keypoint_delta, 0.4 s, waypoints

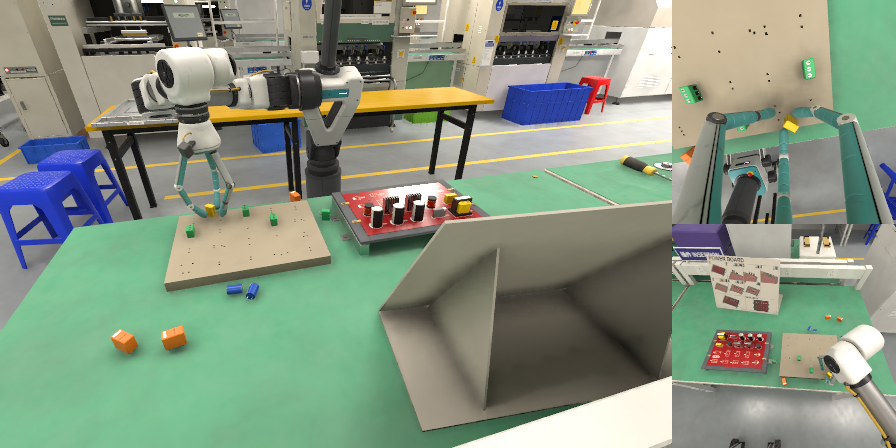R -278 380 677, 0 100 0, -90 0 44, 31, tips 0 -22 199, 19 11 200, -19 11 199. Base. Camera 398, 0 53 85, 100 0 0

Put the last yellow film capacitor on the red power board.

R500501500491499503508499495t500500500i492496499m507496499 B500500500
